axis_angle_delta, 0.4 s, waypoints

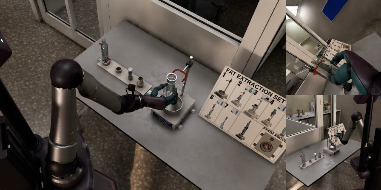R 553 198 276, 82 56 -10, 57 -82 0, 33, tips 14 22 124, 24 70 125, 6 71 125, -10 43 56, -22 42 50. Camera 186 -461 1313, 20 53 -83, 95 -30 3

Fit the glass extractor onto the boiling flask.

position: 1.0 0.7 0.0; gripper: 1.9; thumb: 0.4 3.8 -1.5; index: -0.2 -2.0 -0.6; middle: 0.0 -1.9 -0.7; ring: 0.0 0.0 0.0; little: 0.1 0.0 0.0
